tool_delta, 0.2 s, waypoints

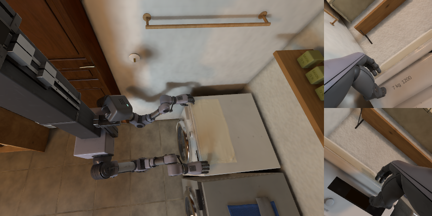R 326 1055 61, 70 71 7, 70 -71 7, 47, tips 15 16 124, 23 78 125, 5 78 126, -14 78 122, -35 79 110. L 275 1052 522, 70 71 7, -70 71 -7, 42, tips 15 -18 124, 23 -75 125, 5 -75 125, -13 -75 122, -34 -76 109. Base. Camera 1896, 4 91 42, 100 -4 0

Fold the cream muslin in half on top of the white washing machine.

R500498503500500500499t500501500i500500500m500499500r500500500l500500500 L500502504t500499500i500500500m500500500r500500500l500500500 B500500500
